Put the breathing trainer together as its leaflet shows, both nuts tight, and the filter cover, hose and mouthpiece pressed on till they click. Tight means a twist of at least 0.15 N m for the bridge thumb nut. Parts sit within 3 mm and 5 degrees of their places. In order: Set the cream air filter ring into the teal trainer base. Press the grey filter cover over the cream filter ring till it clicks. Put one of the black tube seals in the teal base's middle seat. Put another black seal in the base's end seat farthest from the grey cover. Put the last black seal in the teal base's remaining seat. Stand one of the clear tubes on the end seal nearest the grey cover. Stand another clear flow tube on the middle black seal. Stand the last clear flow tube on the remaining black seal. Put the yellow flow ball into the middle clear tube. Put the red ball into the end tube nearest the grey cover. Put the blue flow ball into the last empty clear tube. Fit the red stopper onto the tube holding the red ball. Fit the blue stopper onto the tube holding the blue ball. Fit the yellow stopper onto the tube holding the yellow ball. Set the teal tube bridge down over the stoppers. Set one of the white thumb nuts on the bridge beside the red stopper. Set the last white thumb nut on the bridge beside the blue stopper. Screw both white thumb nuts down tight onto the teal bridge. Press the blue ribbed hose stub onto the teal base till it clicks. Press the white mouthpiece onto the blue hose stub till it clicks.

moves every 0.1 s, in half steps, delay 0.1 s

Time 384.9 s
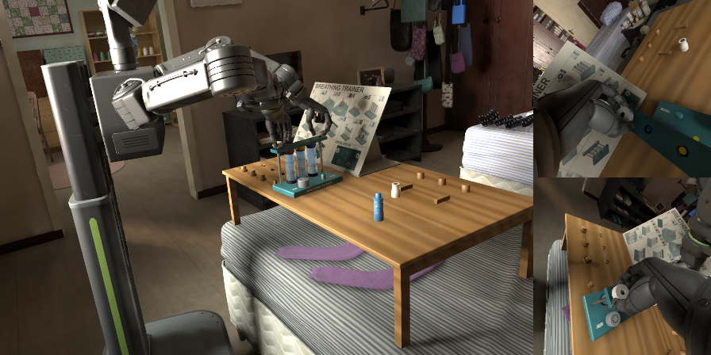C518 R498579576499600497533503594021t511525604i519558606m503561604r489554602l477556592e479516483 L533579600499600501400499500021t513477604i520444605m505443605r492467552l483467547e458513649

R501496502504648495500t505511497 L499498502497644497500i499508498r500500498l500500498
R501496502504650495500e540468602 L499496502497646497500t501486496r500500498
R499496502504652495500e531420637 L501496502497650497500r500500498l500499498
R500496500501646496500e514388661 L500496500497646497500
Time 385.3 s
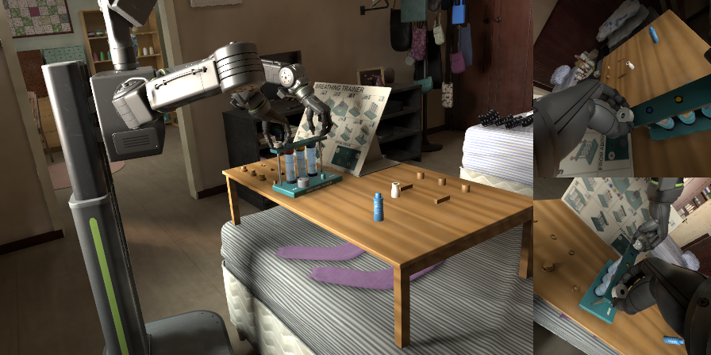C518 R498579576498600499585503553021t512525604i518558606m503560605r489553602l477556592e482515490 L533579600498600502421497561021t512478604i520445605m505444605r492467550l483467545e456524659

R499496498499628496500e493382659 L498498499494630498500m500506498r499499498
R499496496497600495500t502507498i500492498m500499500e483406633 L496498499494602498500t499491498i499504499m500503499r500500499
R497496495497564497500t500501500i500498500m500499500 L494498498496564499500t499499500i500501500m500501500r500500501
R497496495497534497500t499499500i500501500m500501500r500501500l500501500 Lt499501500i500500499m500499500l500500501
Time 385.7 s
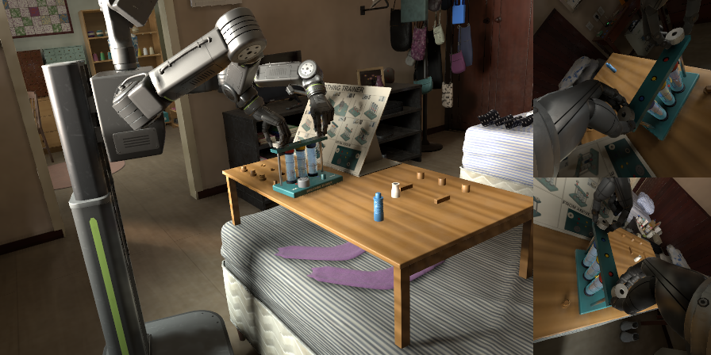C518 R498579577499600501598501482022t513525604i518559606m503560605r489553602l477556592e484499512 L533579600500600500484500599021t515478605i521444606m505444605r492466548l482466544e461534648

Rt499499500i499501500m500502500r500502500l500502500 Lt499502500i500499500m500499500
Rt499498500i499502500m500503500r500503500l500503500 Lt499502500i500498500m500498500
Rt499498500m500503500r500503500l500503500 Lt499502500i500497500m500497500
Rt499492500i500506499m500505500r500509500l500509500 L496498501500500500500t499506500i500493500m500493500r500500502l500500501
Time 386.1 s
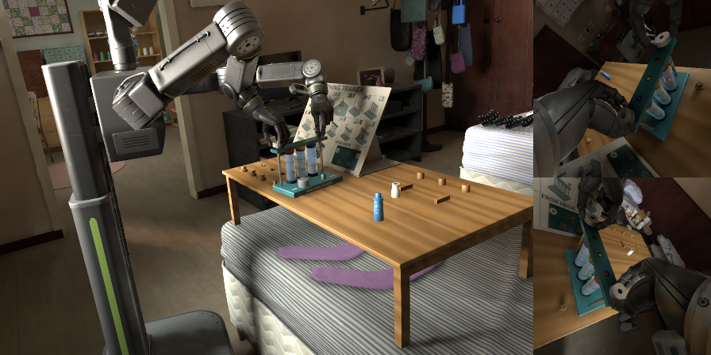C518 R498578576500600500596500472027t513522604i518561606m503563605r489556602l477558592e482496518 L533579600500600500493500600026t515481605i521442605m505442605r492466550l482466544e463535642

Ri500504499r500509500 Lt499505500i499494500r500500503l500501503
Rt500494500i500502499m500501500 Lt499503500r500500503l500501503
Rm500498500 Lt499501500r500499503l500501503
Lr500500503
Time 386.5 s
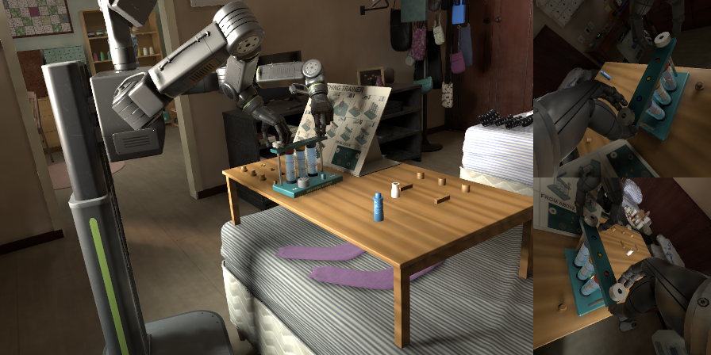C518 R498578576500600500596500472038t512515604i517565605m503566605r489565603l477566592e482495518 L533579600500600500493500600037t514486605i520436605m505436605r492467553l482467547e463535642

hold
Ll500500501
hold
Ll500500501
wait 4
L494498498
hold
L494498500
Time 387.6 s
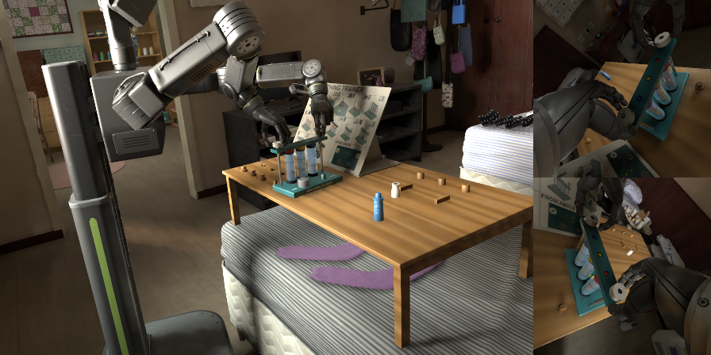C518 R498578576500600500596500472038t512514604i517565605m503564605r489565603l477566592e482496518 L533579600500600500493500600038t513486605i520436605m505436605r492467555l482467550e463535642

hold
hold
hold
R498500499500476500500t500502500i500499500m500499500r500498500l500499500e487478494 L496498501500476500500t500498500i500502500m500502500
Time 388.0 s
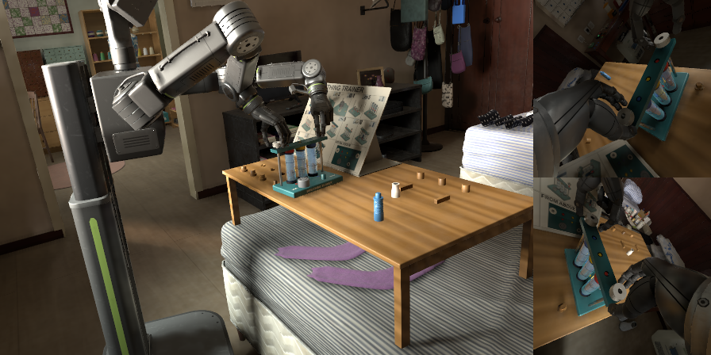C518 R498578576500600500596500472038t512514604i517565605m503564605r489565603l477566592e482496518 L533579600500600500493500600038t513486605i520436605m505436605r492467555l482467550e463535643

R498500499500448500500t501504500m501500500l500498500 L496498501500446500500t500495499m500502499
R498498499499408502500t501508499i500496500m500499500 L496498501500408500500t500498500m500501500
R496498501499380502500t500501500i500499500m500500501e496540375 L496498501500380500500e464450591
R496498501500362500500t500498500i500499500m500498500e499580345 L495498496499362498500
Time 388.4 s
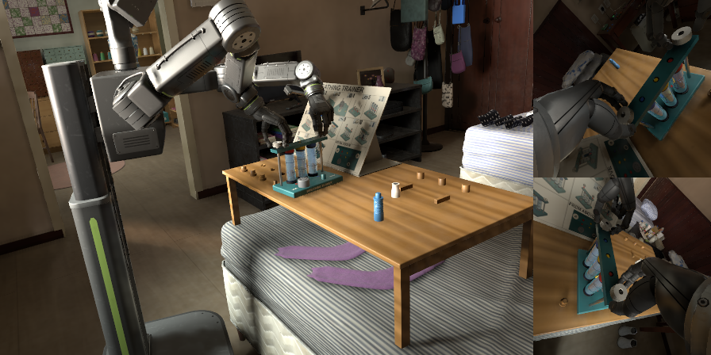C518 R498579576499600500600501501031t513520604i517562605m503564605r489564603l477564592e481493514 L533579601499600502464498593033t513483604i520438605m505437605r492467555l482467550e460534651

R497498497502356499500e492596347 L495498494497356497500
R499498496502356499500m500499500e483582371 L493498496495358496500
R500498494502360499500 L494498498495362496500
R501498498504366499500 L496496501495368496500e509450449
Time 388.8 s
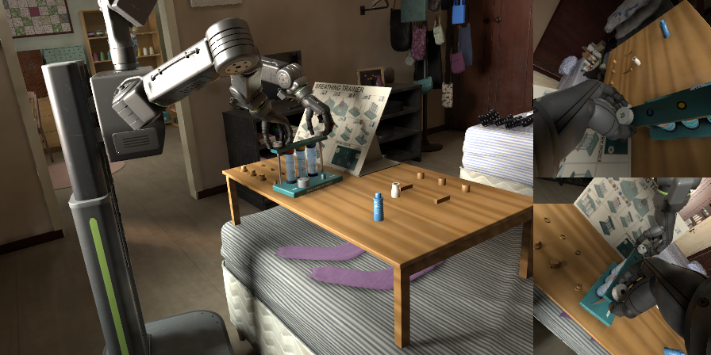C518 R497579576498600498572503569033t513517604i517562605m503563605r489563603l477564592e480504493 L533579600499600502410498544034t513484605i520438605m505437605r492467555l482467550e456520658

R503496503507372498500e499556462 L499496504497372495500
R505494506507380498500t500502500i500501500r500496500l500498500e514582475 L499496502499378496500t500497500i500503500m500503500
R503494505506390500500t500504500i500501500r500494500l500496500 L500496500501388496500t500495500i500505500m500505500
R500494500506404502500t500504500r500494500l500496500 L500496500502404499500t500495500i500505500m500505500
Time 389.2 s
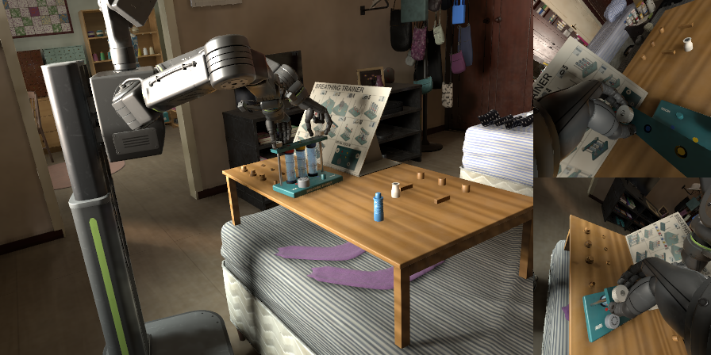C518 R498579576501600497513503599033t513517604i517563605m503563605r489561603l477563592e478512485 L532579600499600499402499478031t513482605i520439605m505439605r492467555l482467550e458512649

R496496501506432502500t500504500r500494500l500495500 L498498499502432499500t500495500i500501500m500505500
R495498503504464501500t500503500r500494500l500495500 L496500501502464501500t499495500i500499500m500501500
R495500503502508501500t500503500r500494500l500495500 L494500500500508500500t500499500i500501500m500501500
R497500503500546500500t500499500r500499500l500499500e488472490 L495500503500544500500t501494498i500505499m500505498
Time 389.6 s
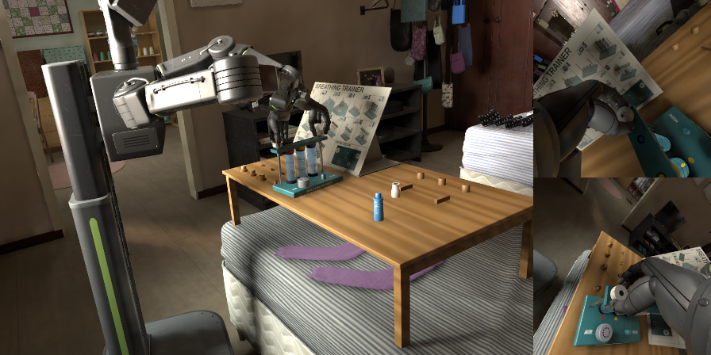C518 R498579576500600500478500598029t513521604i517563605m503563605r489553603l477557592e481521485 L533579600500600500415500447024t512478605i520441606m505441606r492467555l482467550e460513640

R498500501498582499500t500504499i500497500m500498500r500505500l500503500 L496500501500580500500t502489496i499508498m500508497r500500498l501499498
R496500501498604499500t501509498i500495499m500497499e483450493 L496498501500604500500t501486496i499509498m500510497e479510577
R493498502500620500500t501514496i500492499m500496499l500502500e493484496 L496498501500622500500r500500497
R495496503502632499500m500497499 L496498501498634499500l500500498
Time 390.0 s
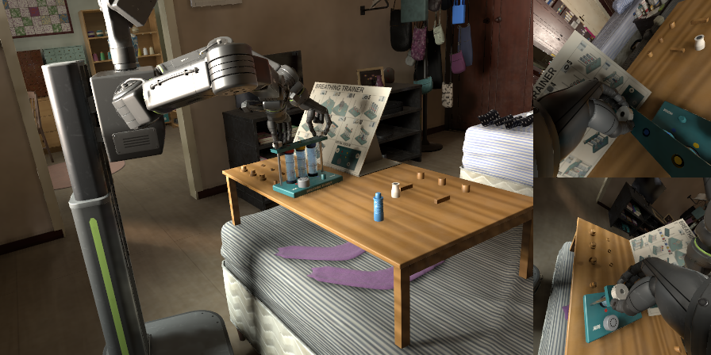C518 R498579576500600498512502599025t512523604i517561605m503561605r489556603l477558592e479515484 L533579600499600500403499476021t514476604i520443605m505442605r492467554l482467548e459513647

R496494505503642497500t503512497i500493499m500496499r500499499l500499500 L496498501498642499500r500500498
R500494506504648495500m500495499e535492569 L498496501496646499500r500500498l500500498
R500494506504650493500r500499500e538456610 L499496502497648497500
R501494504502652492500i499492498m500495499r500499500l500499500e529414647 L499498502495650496500i499507498r499500498l500500498
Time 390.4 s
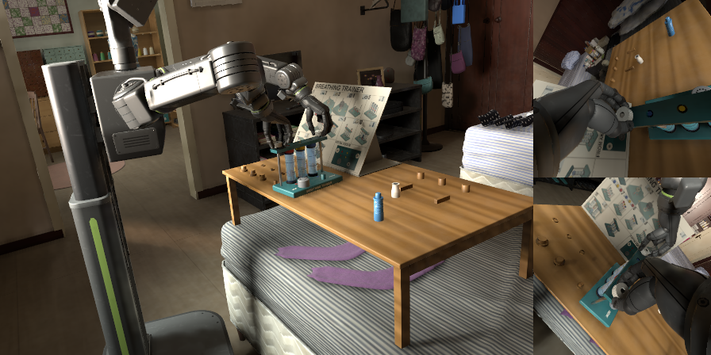C518 R498579576497600498580503560022t512526604i518560605m503560605r489556602l477558592e481515487 L532579600498600502417497555021t513476604i520444605m505442606r492467551l482467546e456520658

R499494502500644494500t502512497e508386666 L498498501494644498500
R500494500498626493500e488384662 L498498501494626498500
R501494498497596495500e477406631 L496498499494598498500m500507497r500499498l500499499
R501494496497560495500 L494498498494560498500
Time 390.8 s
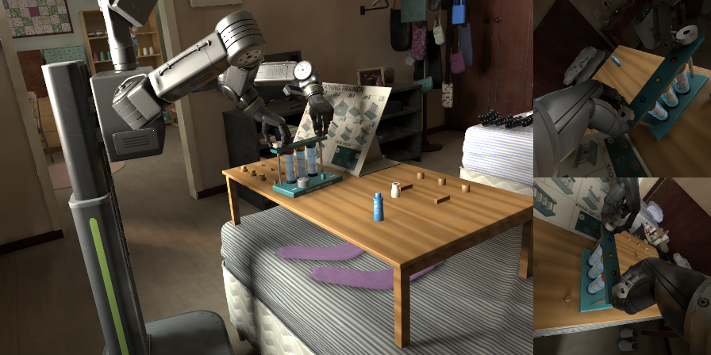C518 R498579577498600501600502491022t512526604i518560605m503560605r489555602l477557592e484501509 L533579600499600502474498597021t515477605i520444605m505443606r491467549l482466544e460533651

R501494496499520498500t501507498i500496499m500497499e481462540 L494498498498520499500t499492498i499504499m500504498r500500499
R499496498499478498500t500501500i500499500m500499500 L494498498500476500500t500499500i500501500m500501500r500501501l500501501
R498496499501436498500t500499500i500501500m500501500r500501500l500501500e486486456 L496498499502436501500t500501500i500499500m500499500
R498498501500398500500t500499500i500502500m500502500r500502500l500502500e496516405 L496498499500398500500t500501500i500498500m500498500
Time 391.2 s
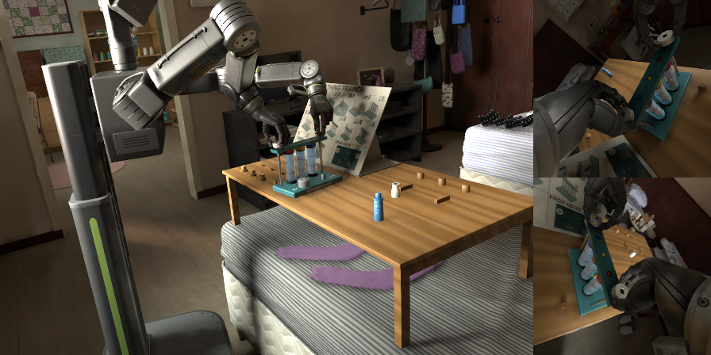C518 R498579576499600500597501478023t512525604i518560605m503560605r489555602l477557592e481493519 L533579600500600500488500599022t515478605i520443605m506443605r492467548l482466544e462535645

R496498501500372500500t500499500i500503500m500503500r500503500l500503500e501562358 L496498499498372499500t500502500i500497500m500498500
R496500499500358500500t500498500i500503500m500503500r500503500l500504500e502600335 L494498498497360497500t500503500i500497500m500498500
R497500495501354498500i500501500m500501500e492604347 L493498496497356497500t500505500i500496500m500496500r500500502l500500501
R500498494502358499500t500495500i500499500m500499500r500504500l500504500e482580380 L493498496495360496500t499504500i500498500r500499504
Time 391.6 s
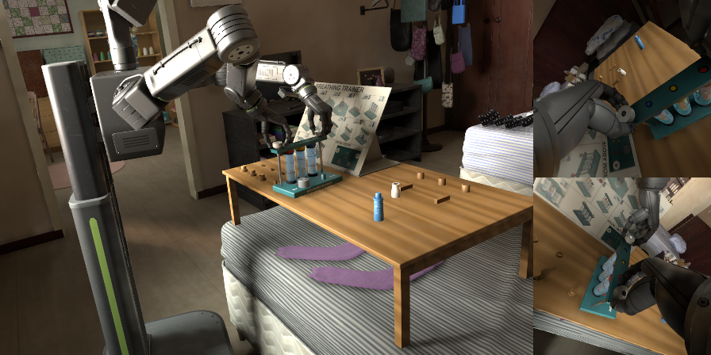C518 R497579577498600499590502544029t512522604i518564605m503563605r489559602l477561592e480498502 L533579600499600502427498568029t515481605i520439605m506440606r492467549l482467545e457528658

R500498494502362499500t500495500r500504500 L494496498495364496500t498502500m500498500
R502496499504368499500e490548449 L498496501497368497500r500500502l501500501
R503494503507372498500e506572466 L501496504499370496500r500500502e521478425
R505494506509380498500t500505500i500496500r500495500l500496500 L501496502501378496500t500493500i500506500m500506500r500500503l501501504
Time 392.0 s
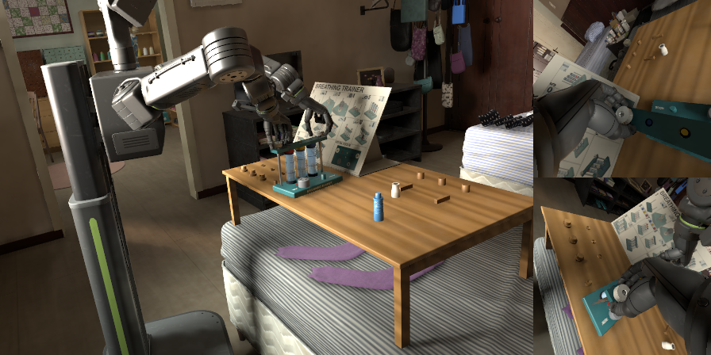C518 R497579575499600496537504593032t512517604i518562605m503562605r489563602l477564592e478508487 L532579600498600500400498504034t513484605i520438605m506437606r492467553l482467546e457514653

R501496504508392500500r500495500 L500496500501390496500t500494500
R499496504508416502500i500496500r500495500l500496500 L498496499501416498500t500494500i500506500m500506500l500500503
R495496503506446502500t500499500i500496500r500495500l500495500 L496498501500448500500t500499500i500506500m500506500
R497496503504486501500i500496500r500495500l500495500 L496498501502486501500t501498499i499501499m500502499
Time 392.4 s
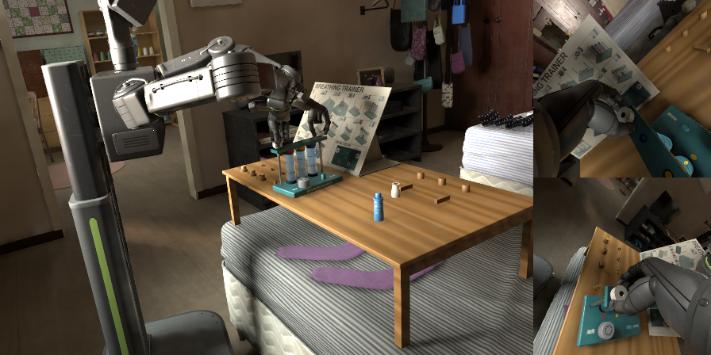C518 R498579576500600499484501599027t513520605i518558605m503562605r489557602l477560592e480519485 L533579600500600499413500451024t512479605i521443606m506443606r492466556l482467550e460513642

R497498503500526500500i500496500r500495500l500495500 L496498501502526501500t501492498i499503499m499504498r500500499l500500499
R498498501498566499500i500496500r500495500l500494500 L496498501500564500500t502486496i499506498m499506497r500500497l500500498e488498547
R496500501498594499500t500502500i500501500r501500500l500498500 L496498501500594500500t502483495i499508498m499508497
R494500500500614500500t500508498i500498499m501498499r500502500l500501500e487468494 L495498503500614500500t501485496r500500497l501500498
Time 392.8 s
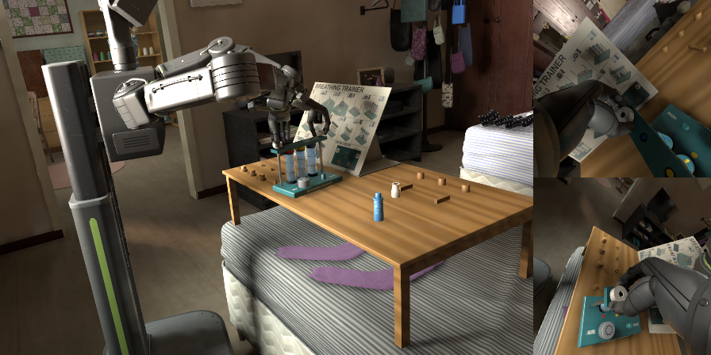C518 R498579576500600499491501600027t513518605i518555605m503562605r489552602l476554592e480519484 L533579600500600500409500458022t513478604i520444605m505444605r492466554l482467549e460513643

R496498501500630500500t501513497i499495498m501497499e501492504 L496498501500632500500l501499498
R497496503502642499500t501514496i499492498m500496499 L498498501498642499500i498509498r500500498
R501494504504648495500t501510498i499490498 L498496501498648499500r500500498l500500498
R503494505506650494500i499489497m500496499r500499500e538474589 L499496502497648497500
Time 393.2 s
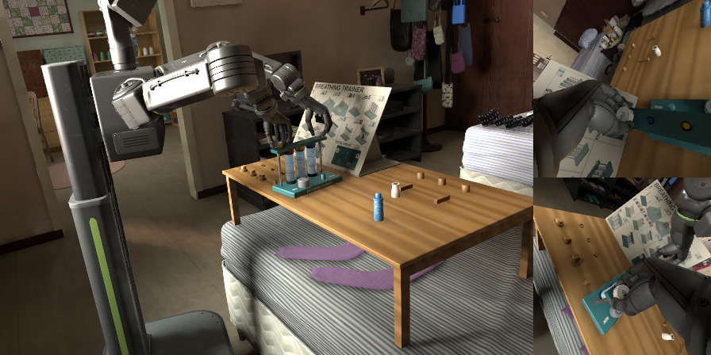C518 R497579576498600497560504580021t512525603i518556605m503560604r489553602l476555592e479516484 L532579600498600501405498530021t513477604i520444605m504444605r492466551l483466546e457516655

R503494505504652495500t502510498i499489497l500499500e534432629 L501498502495650496500r500500498l500500498
R501494502504650495500e518394660 L501498502494648498500
R500496500499634496500e499384663 L499498502494634498500
R499494498497612495500e483394645 L498498499494612500500t497485495m501505498r500499499l500499499
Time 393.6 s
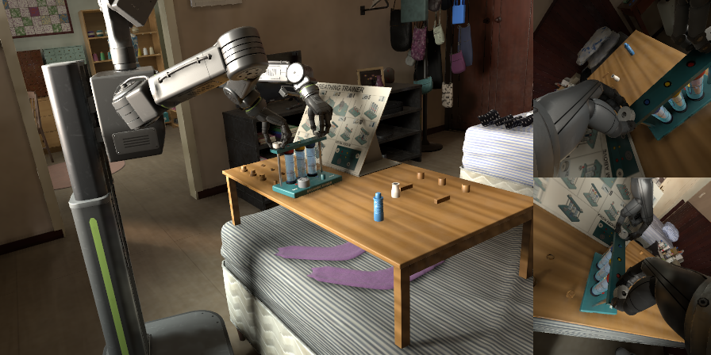C518 R498579577498600501599502513020t512525604i518555605m503560605r489552602l476554592e484509500 L533579600499600503454497589021t516478605i520444606m505445605r492466549l482466544e458530656

R497494495497574495500e479426602 L494498498494574500500t495485495
R497496495499538498500t501507498i499491497m500497499 L495498496496538499500t496489497i499507498m500504499
R497496495498494499500t500502499i500497499m500499499e478460518 L494498498498492499500t499497499i500503499m499502499l500501500
R495496496498454499500t499499500i500499500m500501500r500501500l500501500 L494498498500454500500t502501500i499500500m499501500r500501501
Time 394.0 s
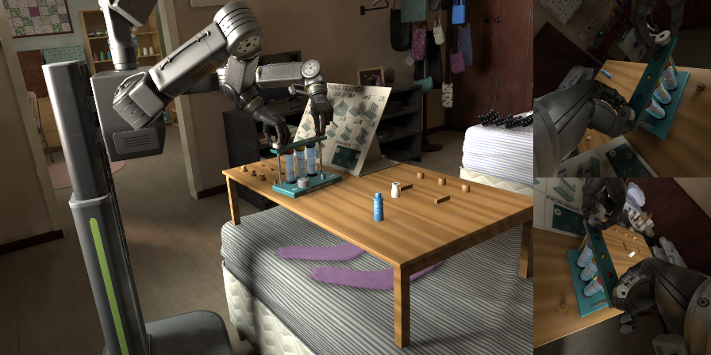C518 R498579577500600501597500475020t513525604i518556606m503560605r489552602l476554592e482495518 L533579600500600500491500600021t515477604i520443606m505444605r492466548l482466544e462535644

R494496498499412502500t499499500i500501500m500501500r500502500l500502500e487498425 L496498501502412501500t501502500i500499500m500499500
R494498498499380502500t499498500i500501500m500502500r500503500l500503500e500548370 L496498501500380500500t501502500i500498500
R497500497499362502500t499498500i500502500m500503500r500503500l500503500e503588340 L496498499498362499500t500502500i500498500m500498500
R499500496500354500500t499496500i500503500m500504500r500504500l500504500e494600341 L494498494496356499500t500505500i499495499m500495499r500500501l500500501
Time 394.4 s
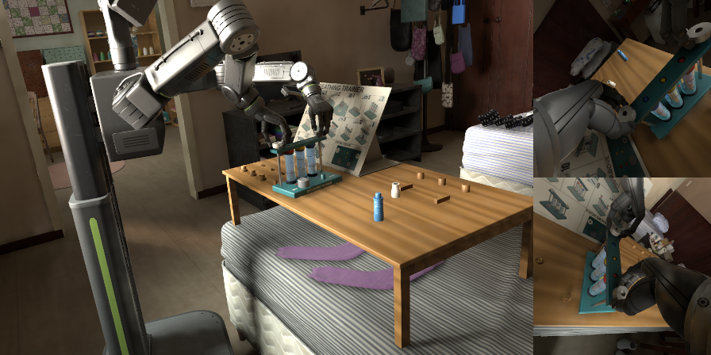C518 R498579577499600500600501510024t513523604i518558606m503562605r489554602l476556592e480494510 L533579601500600502457498590025t516480604i520441606m505443605r492467549l482467544e459532654

R499500496502356499500t500495500i500504500m500502500r500505500l500505500e484592368 L494498494495358496500t498504500m500495500r500500502l500500503
R499498496502358499500m500499500r500506500l500507500e479564404 L492498498495362496500i500498500r500499504
R501496498504364499500t500497500m500497500e486550437 L496498501497366497500t498501500
R503494503506370500500e500564460 L499496502497370495500r500500503l500500501
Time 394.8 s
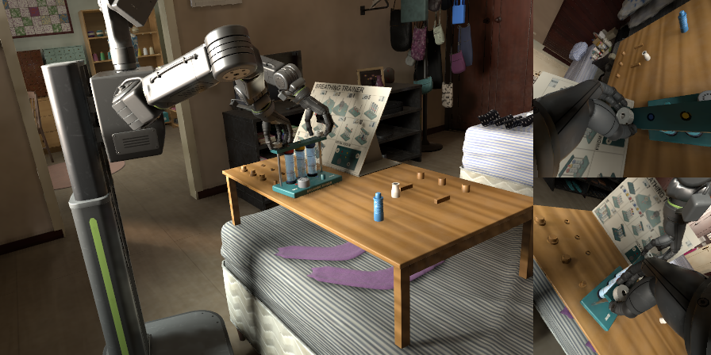C518 R497580575498600496558504581032t513518604i518562606m503564605r489561602l476563592e479507489 L532579600498600501404498528034t514484604i520437605m505438605r492466552l482467547e456517657

R505492506508376500500t500503501i500495500m500498501r500496500l501497500e511582476 L501496502499374496500t499496500i500503500m501503500r500500503l501501503
R503494505508388500500t500505501i500493500m500496501r500495500e518578495 L499496502501386496500t499495500i500506500m501505500
R501494504508404500500t500505500i500493499m500496500r500495500l500496500 L498496501502402499500t499495500i500506500m500505500
R499494504508434500500t500500499i500493500m500494500r500495500l500496500 L496496499502434499500t499496500i500506500m500505500
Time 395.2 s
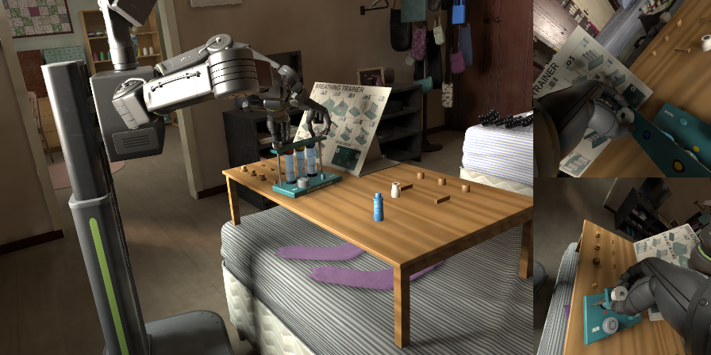C518 R498579576500600497505503600028t513519605i518558606m503561606r489559602l477562592e480517484 L533579600500600499404499471028t513481604i520440606m505441605r492466555l482468549e459511645

Ri500494500m500495500r500495500l500495500 Lt500501500i500506500m500505500
R499496504504484501500t499500500i499500500m500495500r500495500l500495500 Lt501499500i500502500m500501500
Rt499500500m500494500r500495500l500494500 L496498501t502492499i499503499m500503499r500500499
R498498501m500494500r500495500l500494500 Lt502486497i499505498m500505497r500500497l500499498
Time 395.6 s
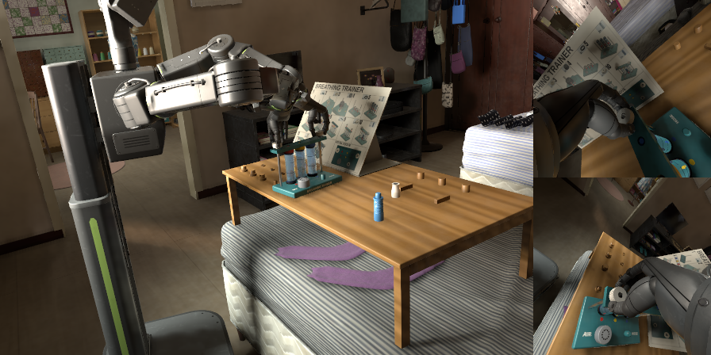C518 R498579576500600500477500597024t514518605i518553606m503554605r489553602l477556592e481522485 L533579600500600500416500445024t512481605i520445606m506444606r492466556l482468550e460512638

Rt499505499i500496499m500499499r500496500l500494500 Lt502484495i499508497m499508496l500500498
Rt500511498i500493498m500498498 Lt501490497i499506498m499506497l501500498
Rt500511498 Lr499500498l501500498
R498498501500516500500t500512497i500493498m500497498 L497498503500514500500t500491498m500506498r499500498
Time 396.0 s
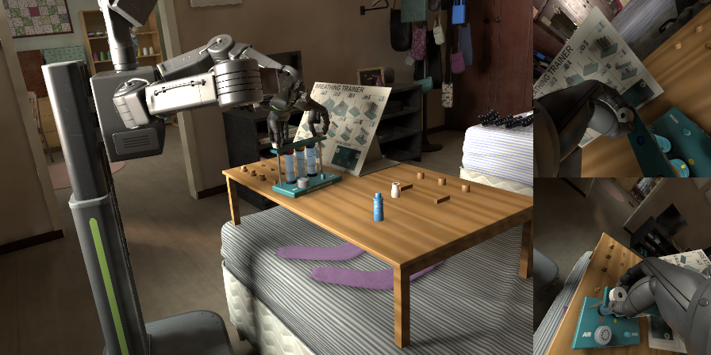C518 R498579576500600500476500597022t514518604i517553605m503553606r489548602l477549592e481522485 L533579600500600500417500445021t513478604i520445605m505444605r492466553l483467548e460512638

R498498501500540500500 L497498503500540500500r500500498l500500498
R498500501498572499500t500511498m501496499 L497498503500572500500e485496556
R498500501498600499500 L496498501500600500500t500488497r500500498l500500498
R496500501498618499500t501513497i499492498m501495498e490472493 L496498501498620499500t500486496i499507498m500506498r500500498
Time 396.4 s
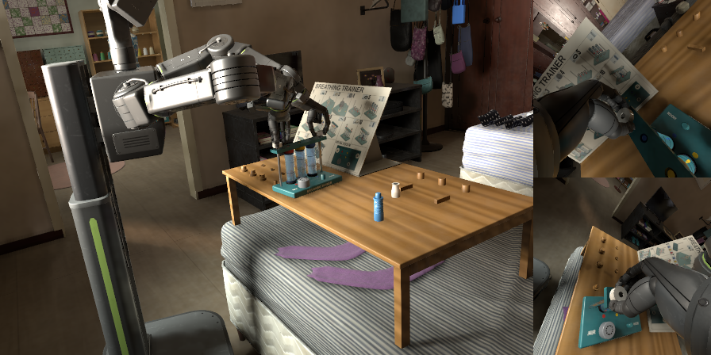C518 R498579576500600499493501600021t513520604i518553605m503554605r489547602l477548592e480520484 L533579600500600500409500458022t513479604i520445605m505444605r492466551l483467545e460512642

R496500501500632500500t501514497i499491498m500494498 L496498501498634499500t499485496m500507498r500500498l500499499
R498498501502640499500t502514497i499490497m500493497 L498498501498640499500r500499498l500499499
R498498501503644497500t504513497m500491497 L499496502499644498500
R497498503504644495500e538480587 L501496504497644497500l500499499
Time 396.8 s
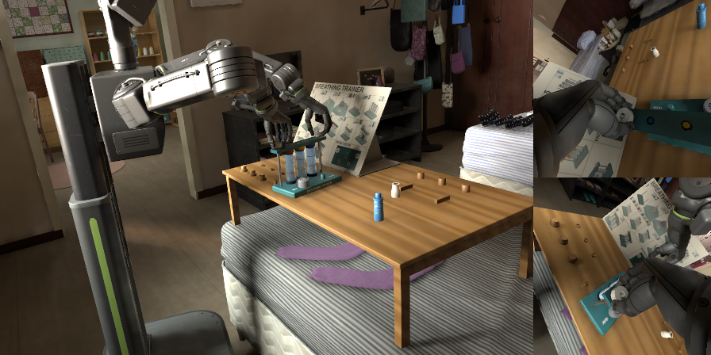C518 R498579576498600497555503584021t511521604i518554606m503556606r489547602l477548592e479516484 L532579600498600501403498523021t513478604i520445605m505444605r492466548l482466544e457515654

R497498503502648494500e537438626 L501496504495646496500
R495498503501646496500e521400657 L501496504495646496500
R496498501499632496500e503386662 L499498504492634498500t497485496r499499499l500499500
R496498499497610495500e485396644 L499498502492612498500
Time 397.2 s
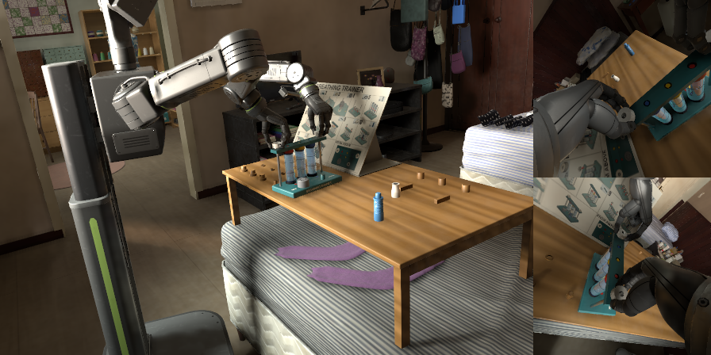C518 R498579576498600501599502513020t513522604i518554606m503555606r489547602l477548592e485510499 L533579600499600503453497588021t515479604i520445605m505445605r492465548l482465543e458530656

R497498497497574497500e481424605 L496498499494576498500
R497498497497538497500t502509498i499491497m501494498e480446567 L496500499496538499500t496490497i499507498m500505498
R497498497496494499500t500503499i500497499m500498499e475452528 L496500499498492499500t499497499i500503499m500502499
R496500499498454499500t499500500i500501500m500501500r500501500l500501500e480470483 L498500499500454500500t501501500i500499500m500499500
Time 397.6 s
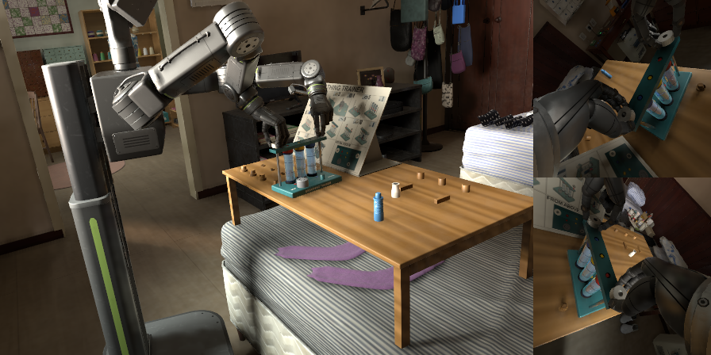C518 R498579576500600501597500475021t515521604i518554606m503554606r489547602l477548592e483496517 L533579600500600500491500600021t514478604i520444605m505445605r491464547l482465543e462535644

R496500499498414501500t499499500i500502500m500502500r500502500l500502500e489498428 L498498501502412501500t501501500i500498500
R496500499499382502500t499499500i500502500m500503500r500503500l500503500e502550371 L496498501500382500500t500501500i499498500m500498500
R497500497500364500500t499498500i500502500m500503500r500503500l500503500e503586340 L494498498499364498500t500502500i500498500m500498500
R497498497501358498500t499495500i500506500m500506500r500507500l500506500e496598342 L493498496497360497500t500505500i500496500m500495500r500500501l500501501
